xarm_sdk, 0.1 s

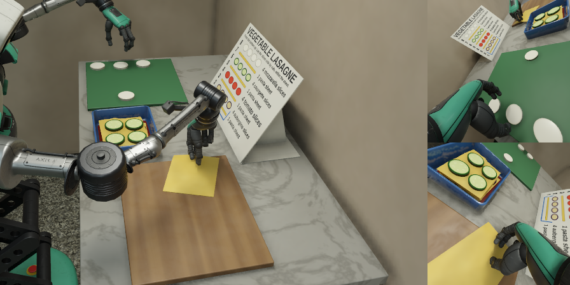R 613 -120 37, -2 -30 -95, 6 95 -30, 27, tips 15 25 125, 24 68 125, 6 68 125, -10 41 66, -21 39 60. L 492 544 103, 0 0 -100, -71 70 0, 63, tips 15 -8 124, 24 -86 126, 6 -85 125, -10 -40 66, -22 -39 59. Base. Camera 317 -1045 771, 28 77 -57, 95 -30 6
right.set_servo_cartesian([612.7, -120.4, 37.2, -162.4, -0.1, 176.4])
right.set_gripper_position(242)
right.move_thumb(15.1, 25.5, 124.6)
right.move_index(23.8, 67.7, 125.2)
right.move_middle(6.3, 67.9, 125.3)
right.move_ring(-9.9, 40.7, 65.7)
right.move_little(-21.3, 39.4, 59.7)
left.set_servo_cartesian([492.1, 544.1, 102.6, -179.7, 0.0, -134.5])
left.set_gripper_position(557)
left.move_thumb(15.2, -7.8, 124.3)
left.move_index(23.8, -86.1, 125.6)
left.move_middle(6.1, -85.4, 124.9)
left.move_ring(-9.6, -40.0, 65.7)
left.move_little(-21.6, -39.2, 59.2)
base.move(0.0, 0.0, 0.0)

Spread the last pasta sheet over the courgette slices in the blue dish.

right.set_servo_cartesian([613.6, -120.8, 34.7, -163.8, 0.2, 176.4])
right.set_gripper_position(264)
right.move_thumb(15.3, 25.6, 124.7)
right.move_index(24.2, 72.8, 126.2)
right.move_middle(6.0, 67.7, 125.4)
right.move_ring(-9.9, 40.7, 65.5)
right.move_little(-21.1, 39.4, 59.3)
left.set_servo_cartesian([492.7, 544.0, 102.4, -179.8, 0.0, -134.5])
left.set_gripper_position(560)
left.move_thumb(15.3, -7.6, 124.3)
left.move_index(23.7, -86.2, 125.6)
left.move_middle(6.0, -85.2, 125.0)
left.move_ring(-9.6, -39.9, 65.7)
left.move_little(-21.5, -39.2, 59.0)
base.move(0.1, 0.0, 0.0)
